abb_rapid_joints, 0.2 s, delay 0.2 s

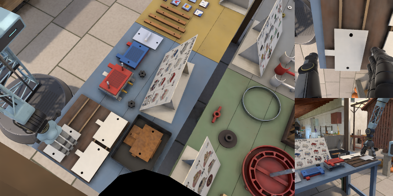R joints 29 42 12 118 -23 20 6, 596 -185 61, 2 0 -100, 100 -8 2, 152, tips 0 -93 176, 30 90 178, 0 90 178, -30 91 178. Torso joints 580. Base. Camera 1105 -264 1222, -16 38 -91, 89 45 3
MoveAbsJ [29.4,42.4,12.2,118.4,-23.0,20.2,5.9], vmax, fine, tool0;
g_MoveTo 152.3;
Set_thumb [0.0,-92.9,176.2];
Set_index [30.3,90.4,178.4];
Set_middle [0.0,90.4,178.3];
Set_ring [-30.3,91.0,178.3];
Set_torso [580.2];
Set_base [0.0,0.0,0.0];

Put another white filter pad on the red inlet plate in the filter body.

MoveAbsJ [27.7,45.7,10.0,117.9,-23.8,17.0,6.8], vmax, fine, tool0;
Set_thumb [0.0,-92.8,176.2];
Set_index [30.3,90.4,178.5];
Set_middle [0.0,90.3,178.4];
Set_ring [-30.3,90.9,178.4];
Set_base [0.1,0.0,0.0];
